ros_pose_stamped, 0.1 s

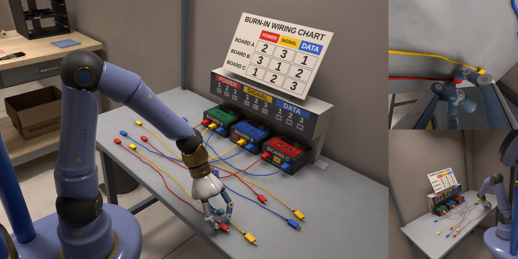R 351 -226 875, 0 -54 -84, 0 -84 54, 23, tips 0 28 101, 14 4 143, -15 5 144. Base. Camera -133 -618 1569, 59 61 -53, 73 -68 3
pose: {position: {x: 0.3506, y: -0.2264, z: 0.8754}, orientation: {x: 0.960, y: -0.002, z: -0.002, w: 0.279}}
gripper: {position: 0.0226}
thumb: {thumb_x: 0.0000, thumb_y: 0.0282, thumb_z: 0.1007}
index: {index_x: 0.0139, index_y: 0.0039, index_z: 0.1434}
middle: {middle_x: -0.0146, middle_y: 0.0046, middle_z: 0.1443}
base: {forward: 0.0000, left: 0.0000, turn_left: 0.000}

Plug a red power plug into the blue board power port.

pose: {position: {x: 0.3510, y: -0.2158, z: 0.9037}, orientation: {x: 0.960, y: 0.025, z: 0.007, w: 0.279}}
gripper: {position: 0.0078}
thumb: {thumb_x: 0.0000, thumb_y: 0.0281, thumb_z: 0.1008}
index: {index_x: -0.0017, index_y: 0.0025, index_z: 0.1357}
middle: {middle_x: 0.0013, middle_y: 0.0022, middle_z: 0.1365}
